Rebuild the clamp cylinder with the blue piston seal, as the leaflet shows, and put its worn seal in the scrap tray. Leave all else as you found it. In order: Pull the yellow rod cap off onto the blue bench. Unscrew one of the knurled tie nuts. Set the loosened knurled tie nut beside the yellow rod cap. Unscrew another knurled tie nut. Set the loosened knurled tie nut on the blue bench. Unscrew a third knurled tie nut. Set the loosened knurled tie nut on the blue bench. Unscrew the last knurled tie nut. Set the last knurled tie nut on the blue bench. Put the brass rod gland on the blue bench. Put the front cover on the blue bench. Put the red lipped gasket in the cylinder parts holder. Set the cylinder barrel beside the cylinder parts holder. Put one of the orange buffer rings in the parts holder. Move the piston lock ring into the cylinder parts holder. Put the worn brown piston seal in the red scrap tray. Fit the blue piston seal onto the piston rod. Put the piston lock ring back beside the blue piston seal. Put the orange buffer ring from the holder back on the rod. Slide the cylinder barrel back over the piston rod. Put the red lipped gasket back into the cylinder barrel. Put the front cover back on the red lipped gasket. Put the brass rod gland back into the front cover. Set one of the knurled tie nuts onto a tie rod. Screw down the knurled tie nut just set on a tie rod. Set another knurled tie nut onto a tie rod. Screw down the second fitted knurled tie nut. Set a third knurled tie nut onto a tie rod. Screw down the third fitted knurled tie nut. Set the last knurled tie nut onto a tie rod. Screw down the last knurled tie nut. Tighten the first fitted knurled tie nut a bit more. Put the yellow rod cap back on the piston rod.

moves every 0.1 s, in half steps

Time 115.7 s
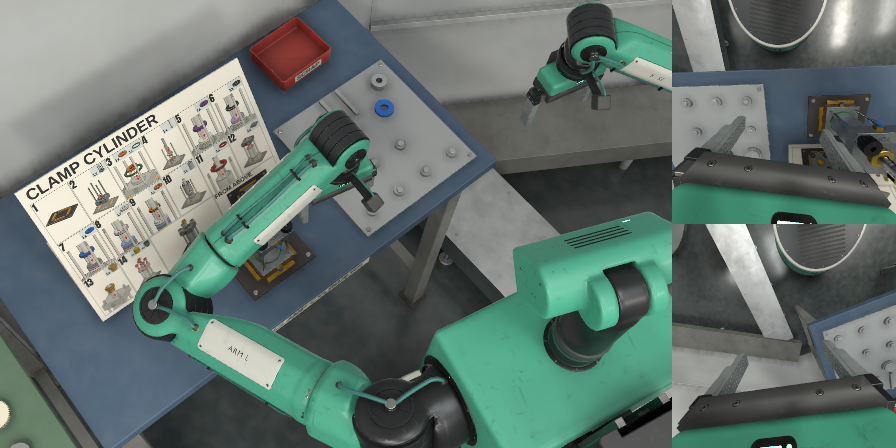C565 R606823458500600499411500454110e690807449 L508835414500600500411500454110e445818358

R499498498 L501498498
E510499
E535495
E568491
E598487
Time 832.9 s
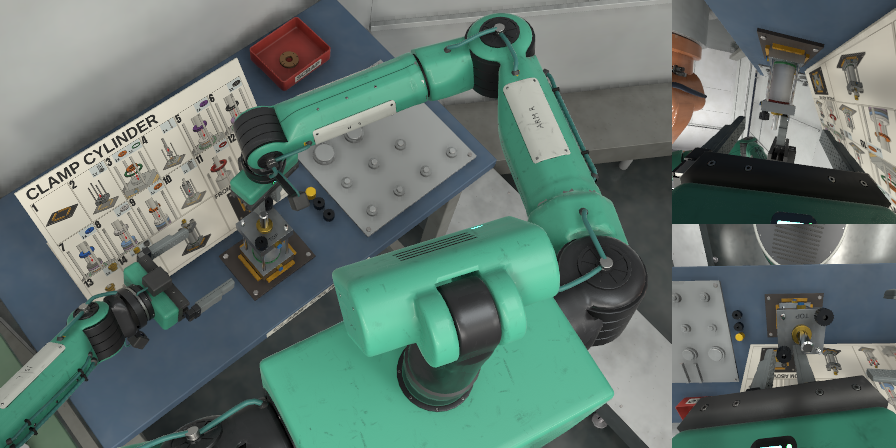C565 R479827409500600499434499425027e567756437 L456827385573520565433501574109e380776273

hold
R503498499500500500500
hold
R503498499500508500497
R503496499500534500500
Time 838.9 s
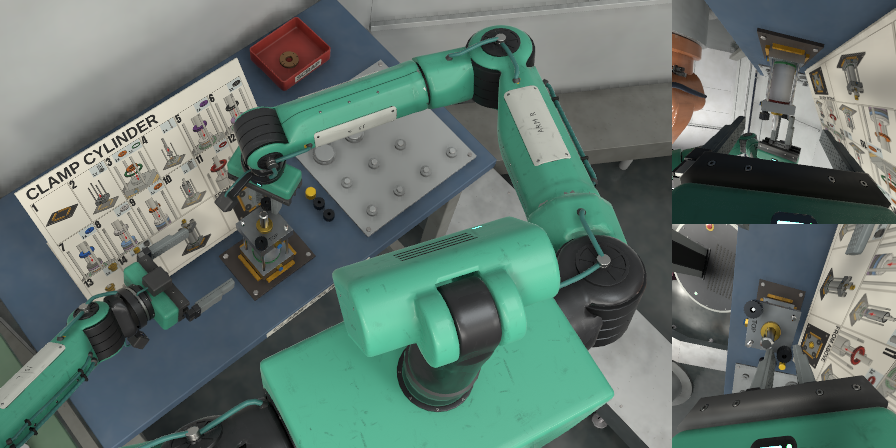C565 R479827409499600499406500534027e568762436 L456827385573520565433501574109e380776273

R503500499500384500500
R503498499500386500500
R503498499500388500500
R504498499500390500500
R504498499500402500500
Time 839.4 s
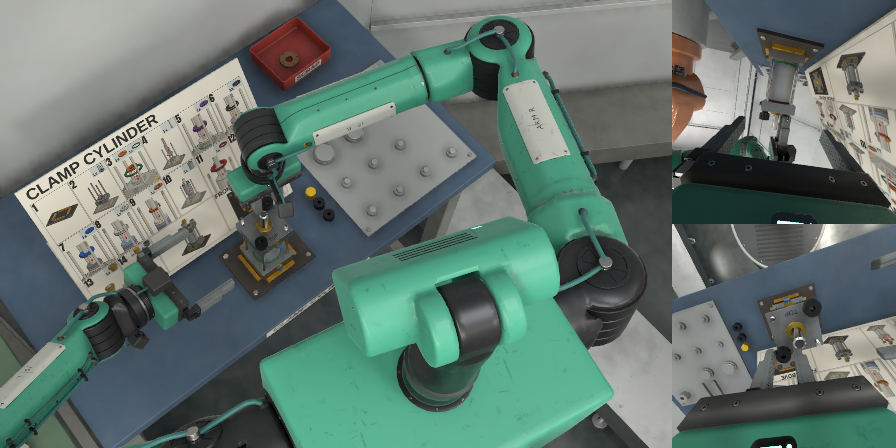C565 R479827409500600499422500438027e567757437 L456827385573520565433501574109e380776273

R503498499500440500500
hold
hold
R503498499500502500491
hold
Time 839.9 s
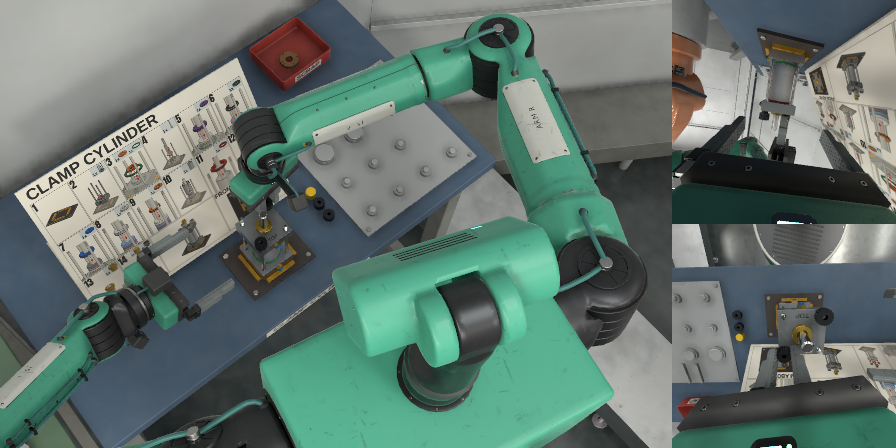C565 R479827409501600499433500425020e567756437 L456827385573520565433501574109e380776273

hold
hold
R503498499499506502497
R503498497500534500500e500498500
R503496497500564500500
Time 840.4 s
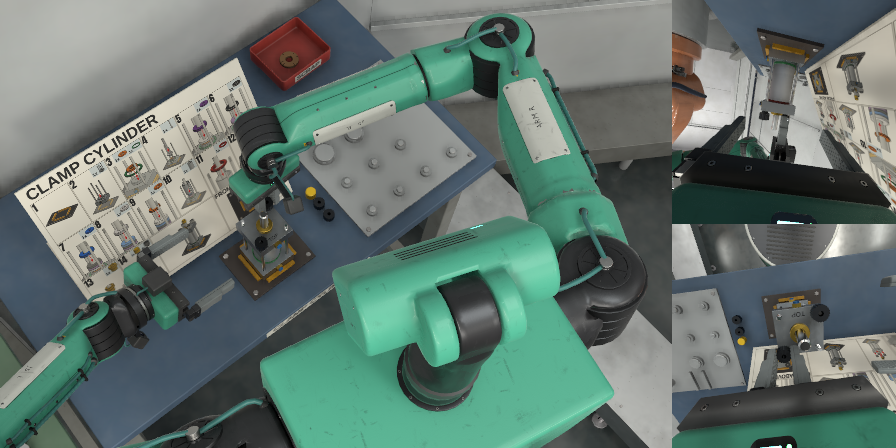C565 R479827409501600499422500437020e567756437 L456827385573520565433501574109e380776273

R503498497500590500500
R503498497499608502500
R503498497500614500500
R501498498500614500500
R501498498500614500500
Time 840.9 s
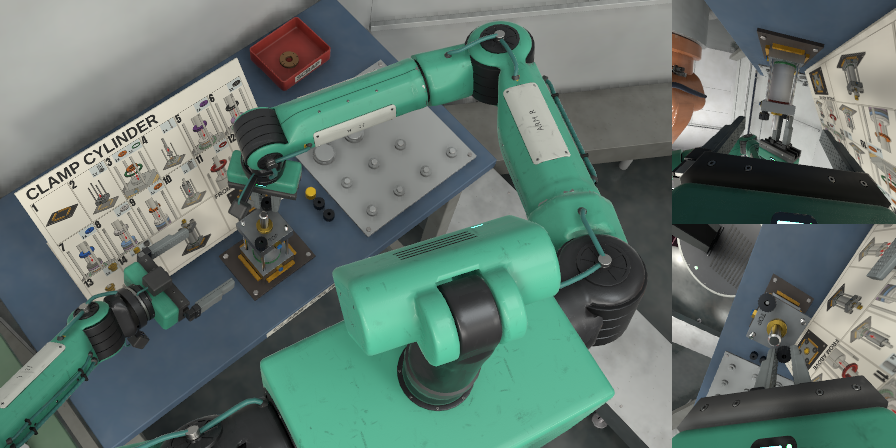C565 R479827409500600499405500530020e567760436 L456827385573520565433501574109e380776273

R503496499500614500500
R503496499500612500500
R503496499499598502507
R503496499499558502500
R503496499500522500500
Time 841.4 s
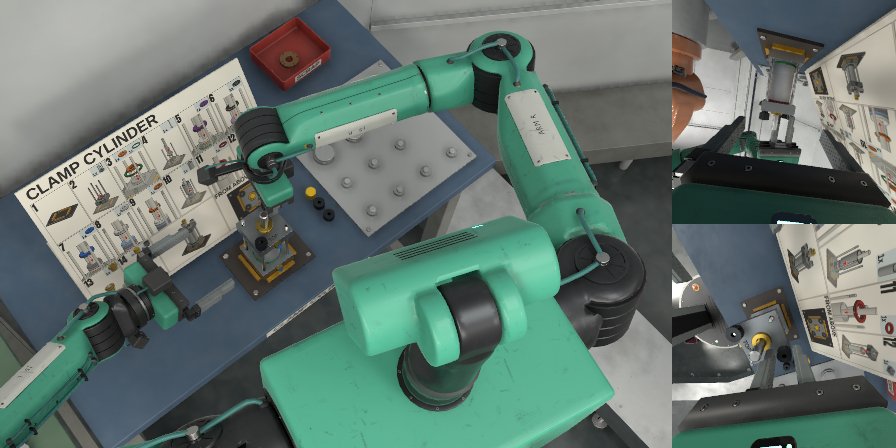C565 R479827409499600500452500588027e569764435 L456827385573520565433501574109e380776273

hold
R503500499500492500500
R504500499500464500500
R504498499500434500500
R503498499500410500500
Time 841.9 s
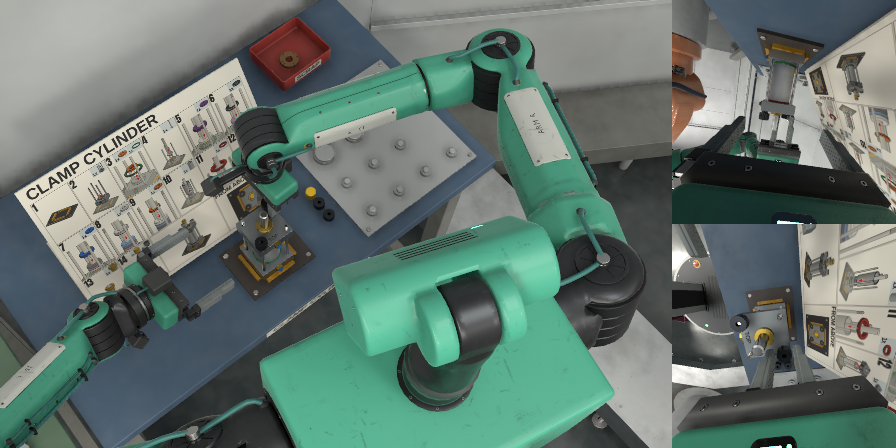C565 R479827409500600499427500568027e568763436 L456827385573520565433501574109e380776273

R503498499500394500500
R503498499499386502500
R504498499499384502500
R504500501500386500500
R503500499500386500500
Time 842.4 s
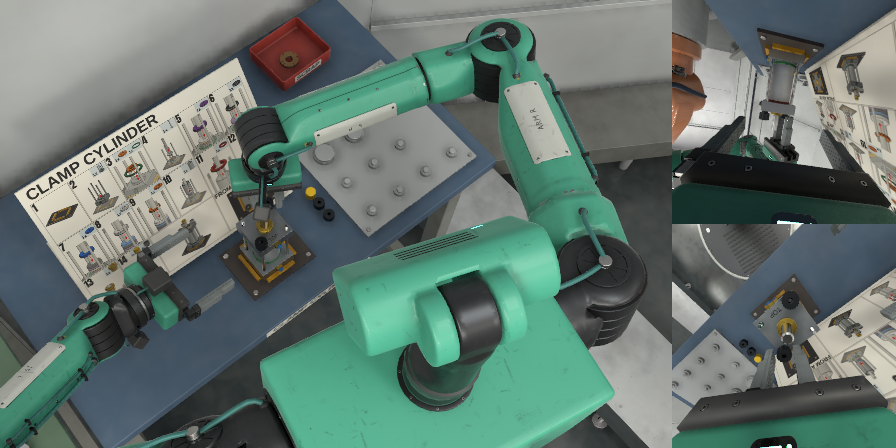C565 R479827409500600499404500472027e568758437 L456827385573520565433501574109e380776273

R503500499500390500500
R503496499500404500500
R503498499500442500500
hold
hold
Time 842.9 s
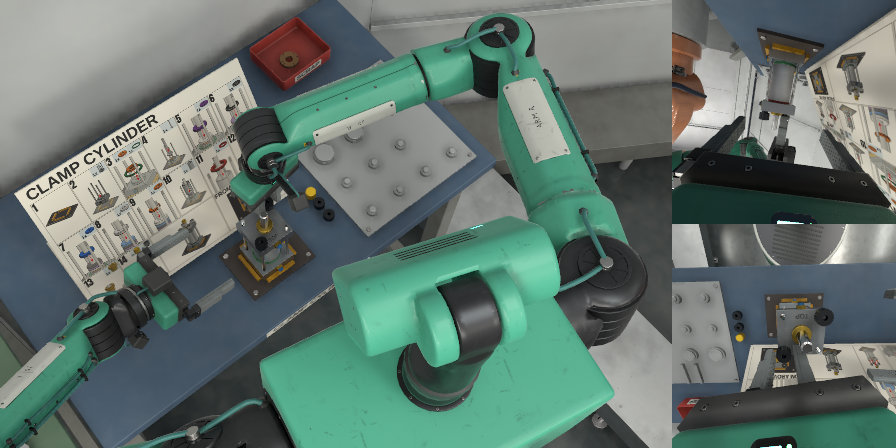C565 R479827409501600499434500425027e567756437 L456827385573520565433501574109e380776273

R503498499500500500491
hold
hold
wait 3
R503498499499508502500
R503498499499534502500
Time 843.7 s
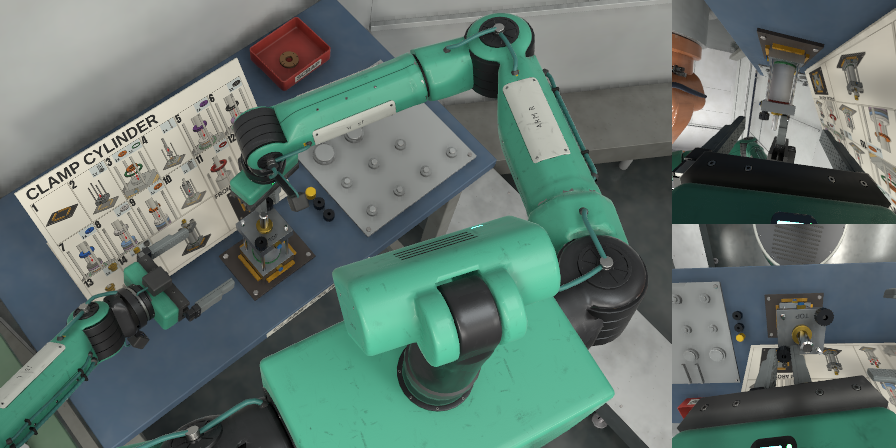C565 R479827409501600499432499427020e567756437 L456827385573520565433501574109e380776273

R503498499500564500497
R503498499500590500500
R503498499500606500500
R503498499500614500500e501512498
R503498499500616500500
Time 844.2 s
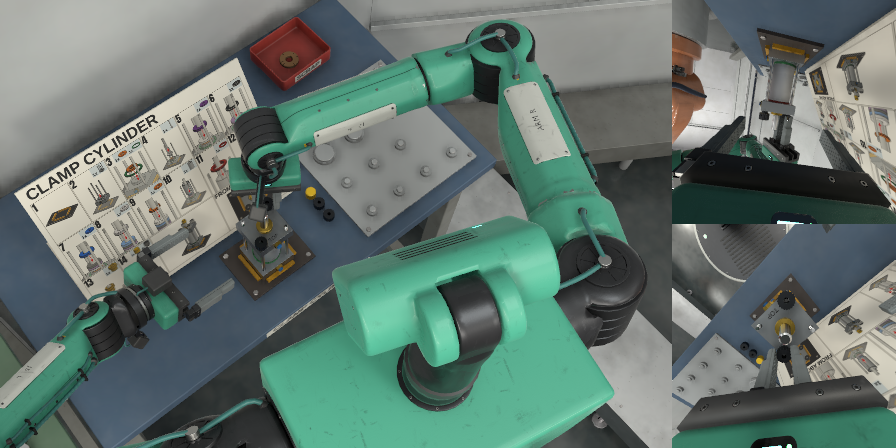C565 R479827409500600499400500499020e568759436 L456827385573520565433501574109e380776273

R503498499500616500500
R503496499500614500500
R503496499500610500500
R503496499500598500500
R503496499500558500500
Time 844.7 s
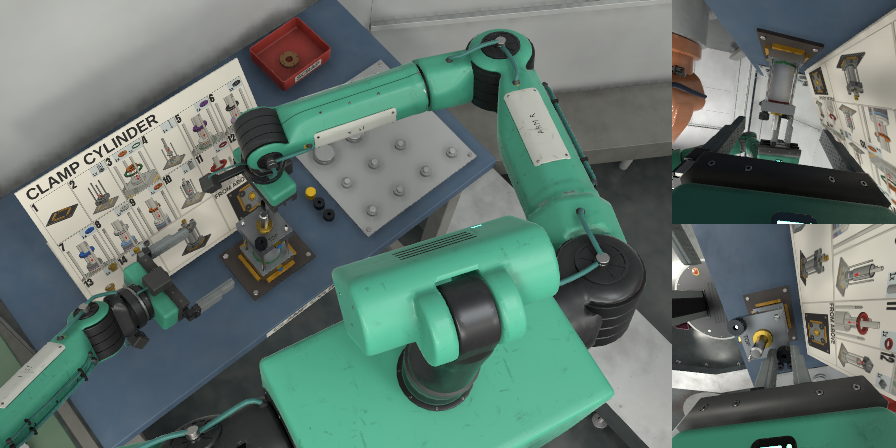C565 R479827410499600500445500583020e568764436 L456827385573520565433501574109e380776273

R503496499500520500500
hold
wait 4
R501494496
hold
hold
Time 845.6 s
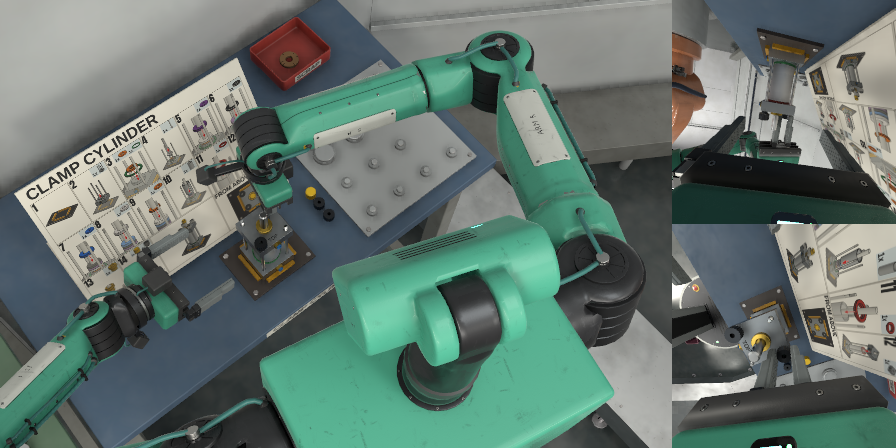C565 R479827409499600500452500588020e568764435 L456827385573521565433501574109e380776273

R503496499500500500507
hold
hold
R504498499500482500500
R504498499500452500500
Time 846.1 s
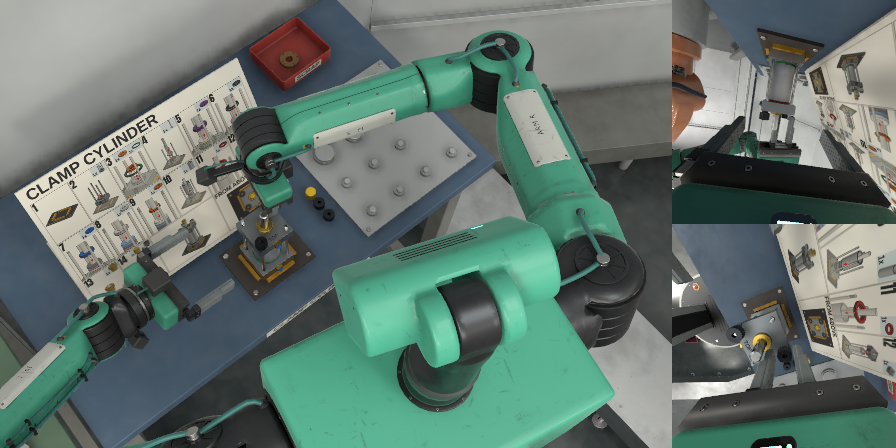C565 R479826409500600500448500586027e568764435 L456827385573520565433501574109e380776273

R504498499499420502500
R503498499499400502500
R503500499500390500500
R503500499500386500500
R503500499500384500500
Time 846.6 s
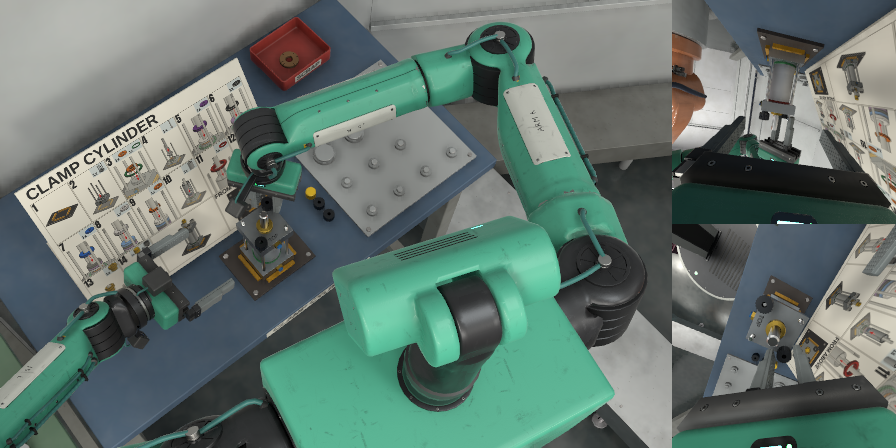C565 R479827409500600499401500514027e567760436 L456827385573520565433501574109e380776273

R502498501500386500500
R504498499500388500500
R504498499499392502500
R503498499499420502500
R503498499500462500500
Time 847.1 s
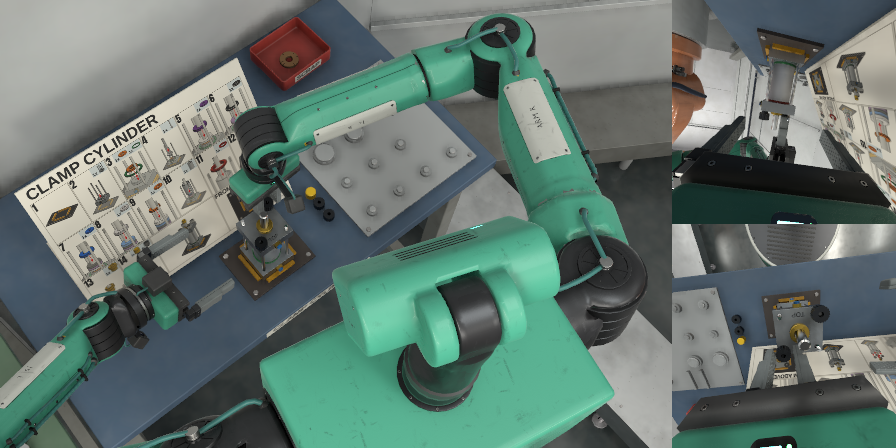C565 R479827409500600499431499428027e567756437 L456827385573520565433501574109e380776273

hold
R503498499500500500490
hold
hold
hold
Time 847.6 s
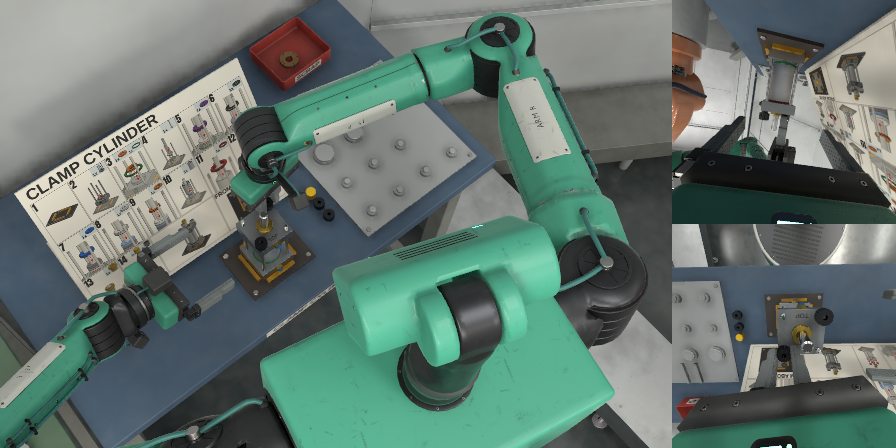C565 R479827409500600499434499425020e567756437 L456827385573521565433501574109e380776273

hold
R503498499502520501500
R503498499502550501500
R503498499500580500500
R503498499500600500500
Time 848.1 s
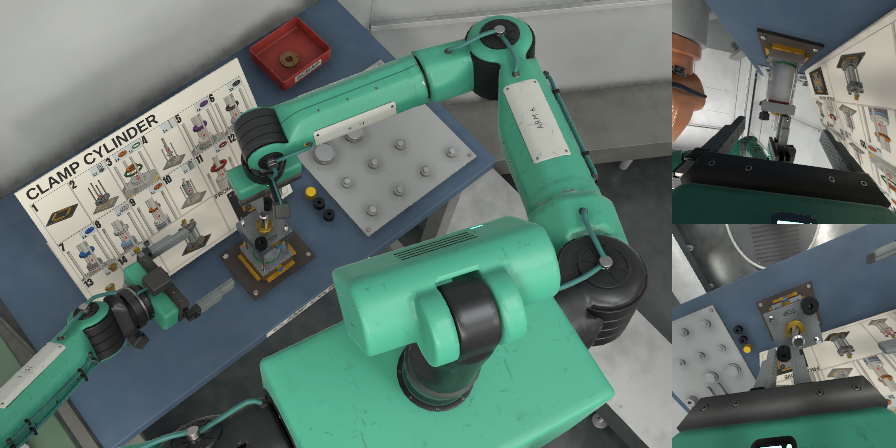C565 R479827409500600499409500459020e567757437 L456827385573520565433501574109e380776273

R503498499500610500500e501510498
R503498499500614500500
R503498499500616500500
R503496499499616502500
R503496499499612502500
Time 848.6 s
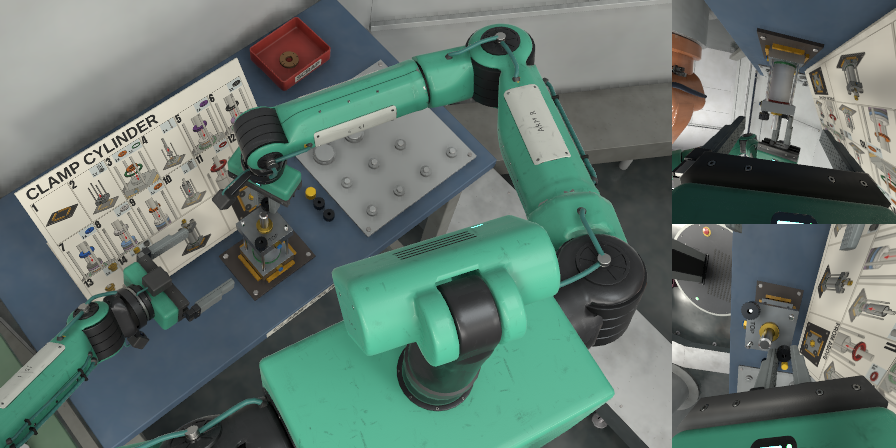C565 R479827409499600499419500558020e568761436 L456827385573520565433501574109e380776273

R503496499500608500507
R503496499500580500500
R503498499500536500500
R503500499500490500500
R503500499500450500500
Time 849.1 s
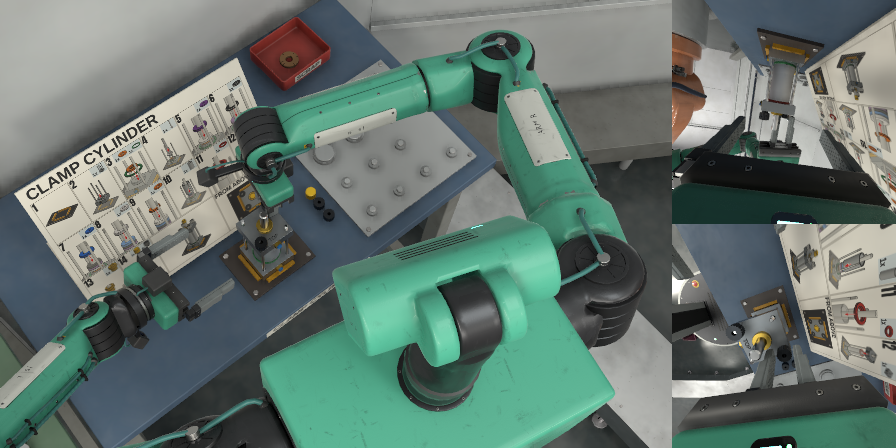C565 R479827409499600500445500583027e568764435 L456827385573520565433501574109e380776273

R502498501500420500500
R504498501500398500500
R503498499499388502500
R503498497499386502500
R503498499500386500500
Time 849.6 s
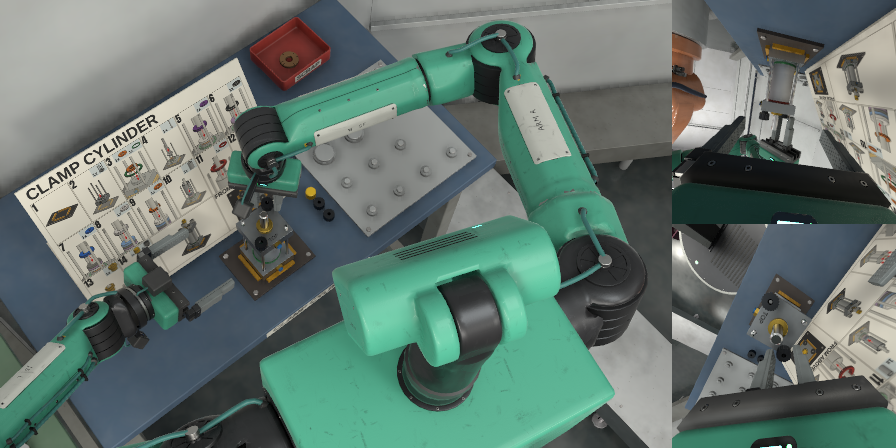C565 R479826409499600499400499503027e568759436 L456827385573520565433501574109e380776273

R503498499500386500500
R503500499500388500500
R504498499500392500500
R504498499500420500500
R503498499500462500500
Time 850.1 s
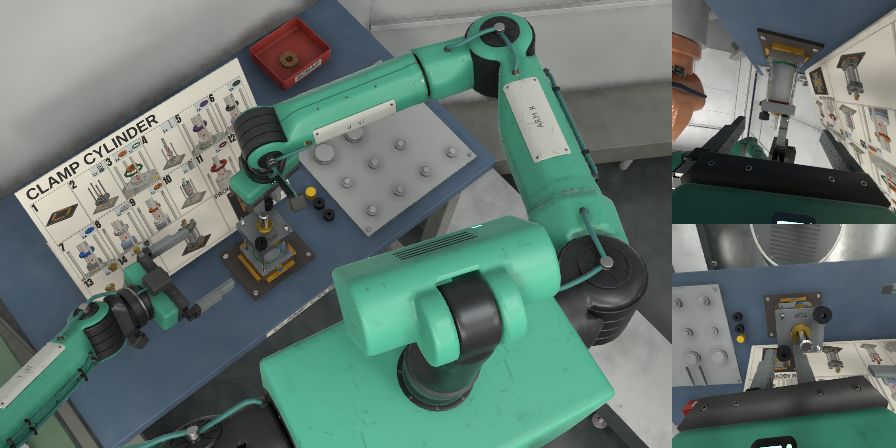C565 R479827409501600499433500426027e567756437 L456827385573520565433501574109e380776273

R503498499
R503498499502500501491
hold
hold
R503498499500520500500
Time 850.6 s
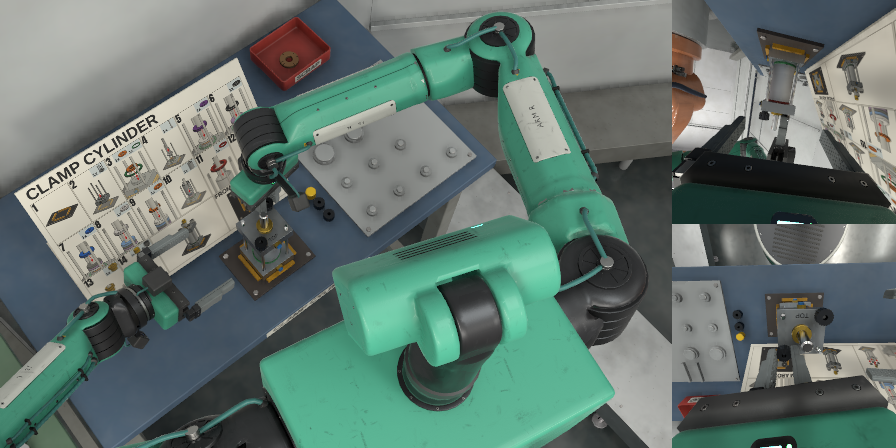C565 R479827409500600500433500426020e567755437 L456827385573520565433501574109e380776273

R503498499500550500496
R503498497499580502500
R503498497499600502500
R503498497500610500500
R503498497498614499500e501512498
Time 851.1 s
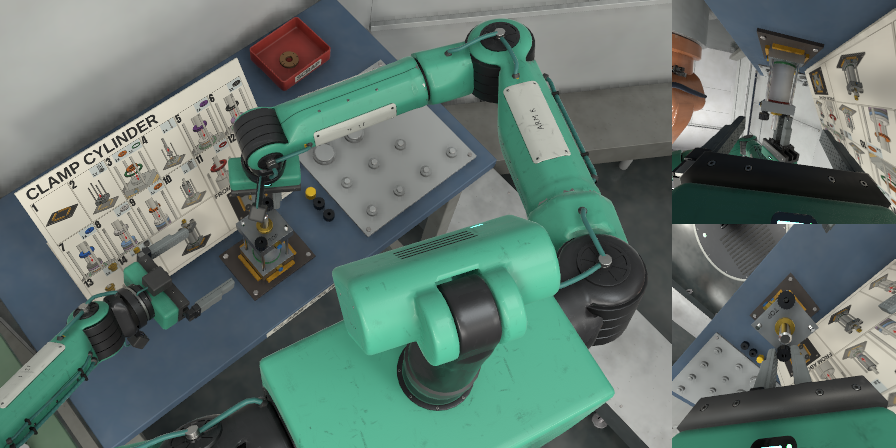C565 R479827409500600500400500499020e567759436 L456827385573521565433501574109e380776273

R503498499499614502500
R503498499500614500500
R503498499500614500500
R503498499500608500500
R503498499499580502500
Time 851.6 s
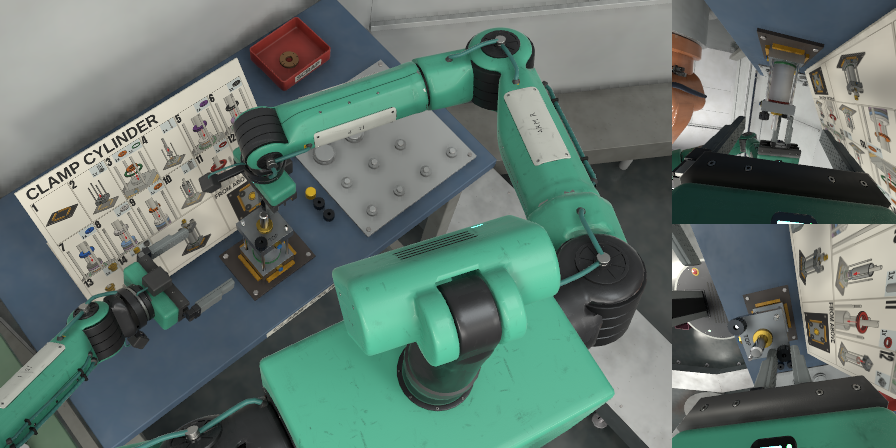C565 R479827410499600500445500584020e568763436 L456827385573520565433501574109e380776273

R503498497499536502500
hold
R503498499500500500500
R503498499500500500515
R503498497500500500507
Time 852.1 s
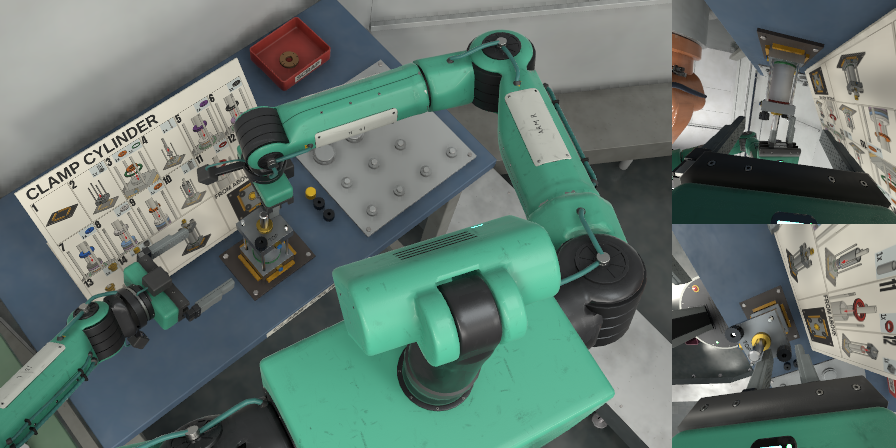C565 R479827409499600500453500588033e569764436 L456827385573520565433501574109e380776273

hold
hold
hold
R502500501500480500500
R503500499500450500500
R503498499500420500500
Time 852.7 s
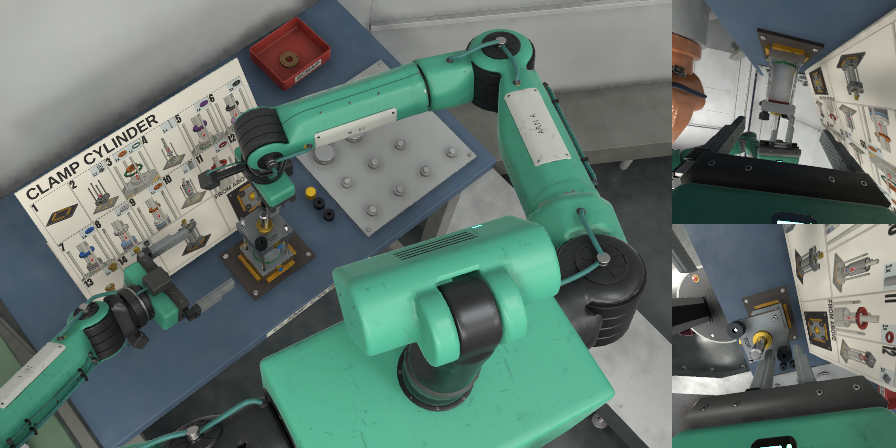C565 R479827409499600499439500579027e568763436 L456827385573520565433501574109e380776273

R502498501500400500500
R502498501500390500500
R503498499500386500500
R503498499499386502500
R503498499499386502500
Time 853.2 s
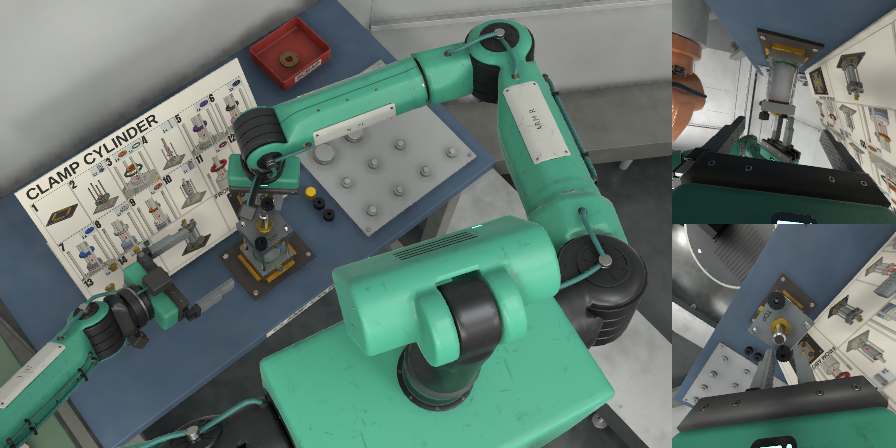C565 R479827409500600499400500493027e567758436 L456827385573520565433501574109e380776273

R504498499500388500500
R503496499500392500500
R503498499500422500500
R503500499500462500500
hold
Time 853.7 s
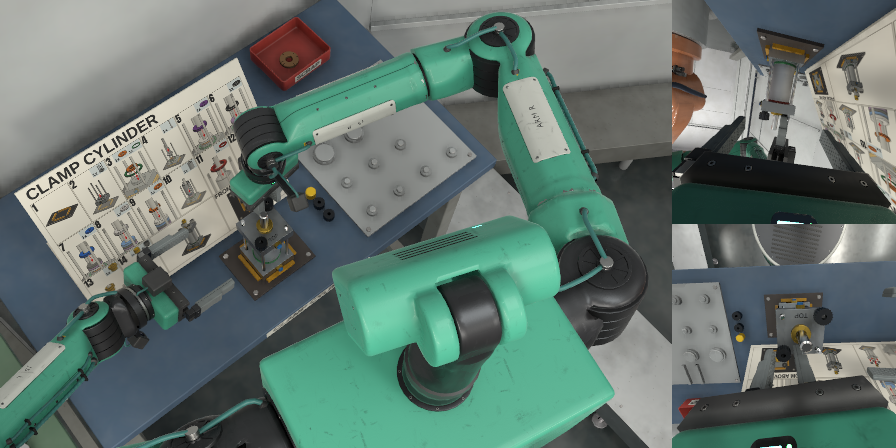C565 R479827409501600499433499425027e567755437 L456827385573520565433501574109e380776273

R503498499500500500490
hold
R503498499
R503496499502520501500
R503496499502550501496
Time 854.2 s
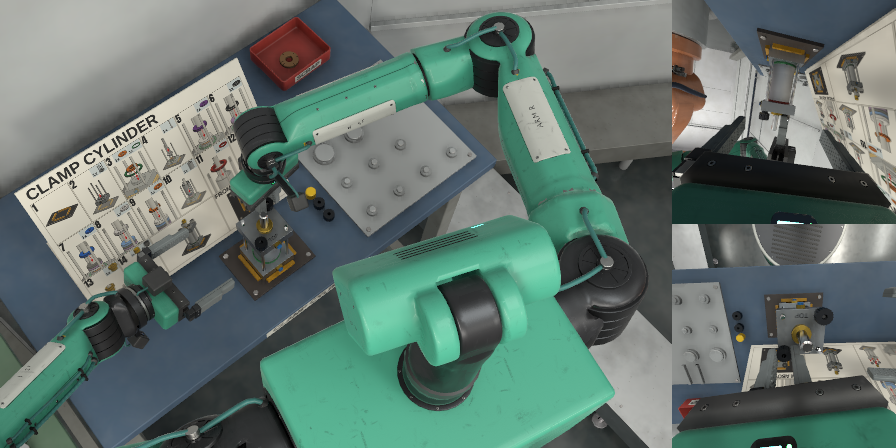C565 R479827409501600499430500429020e567756437 L456827385573520565433501574109e380776273

R503496499500580500500
R503496499499600502500
R503496499499610502500
R503496499500614500500
R503496499500614500500e499512497
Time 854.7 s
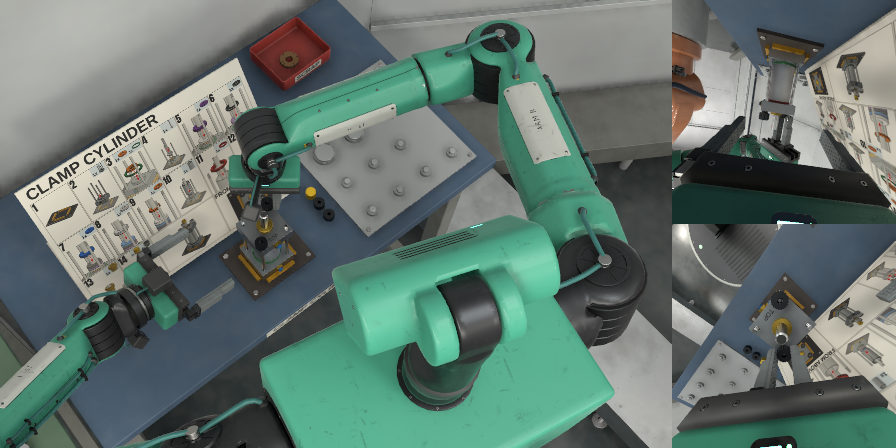C565 R479827409500600499400500510020e568760436 L456827385573520565433501574109e380776273

R503494499500614500500e501510498
R503494499500612500500
R503496499500608500514
R503496499500580500507
R503496497500538500500
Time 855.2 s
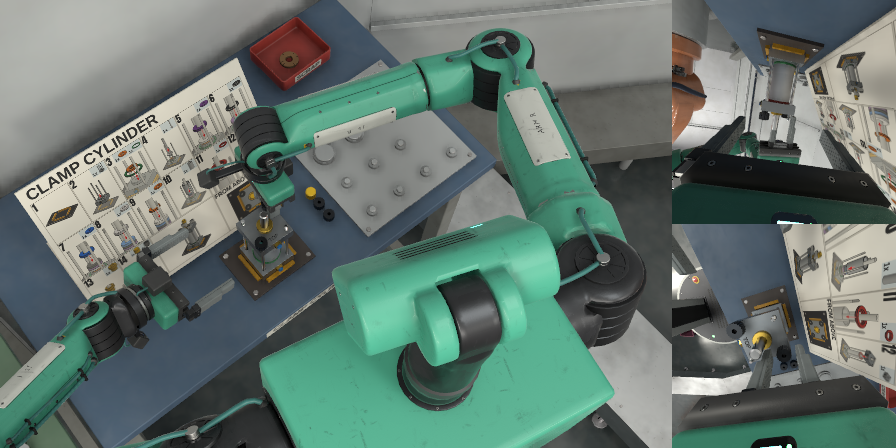C565 R479826409499600499449500586034e568763436 L456827385573520565433501574109e380776273

R503500499502490501500
R503500499502450501500
R503498499500420500500
R503498499500398500500
R503500499499388502500
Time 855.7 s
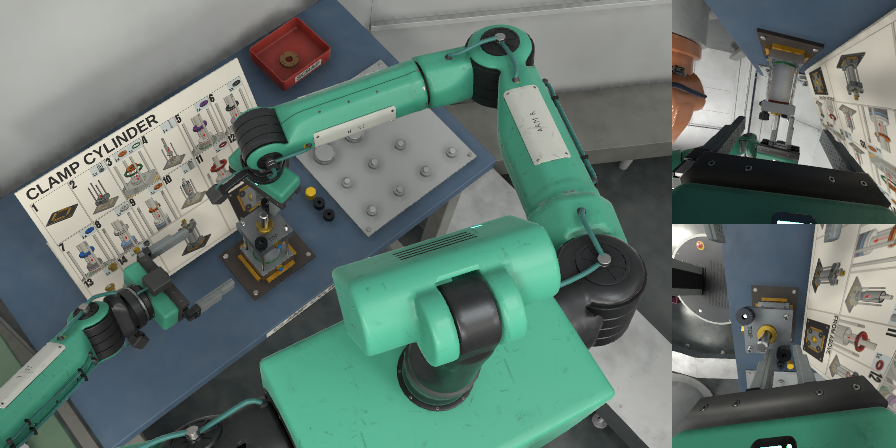C565 R479827409499600500415500553027e568761436 L456827385573520565433501574109e380776273

R503498499500386500500
R503496499500386500500
R503498499500386500500
R504498499500388500500
R503498499500392500500
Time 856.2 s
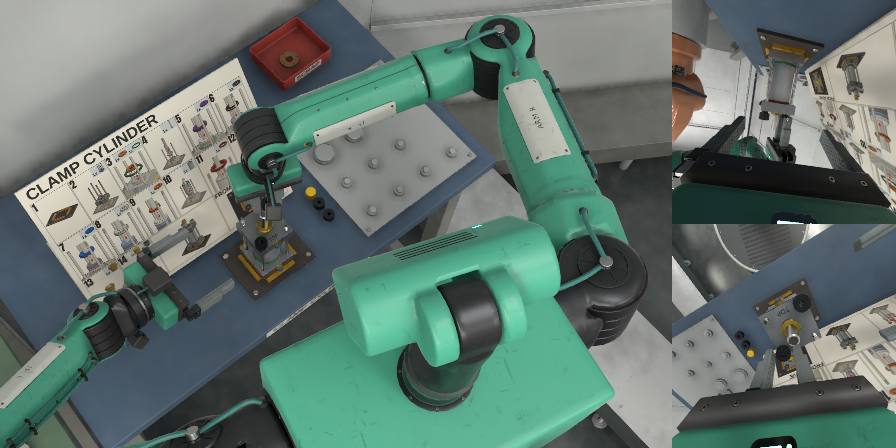C565 R479826409500600499412500453027e567756437 L456827385573520565433501574109e380776273

R503498499500420500500
R503498499500462500500
hold
R503498499500500500490
hold
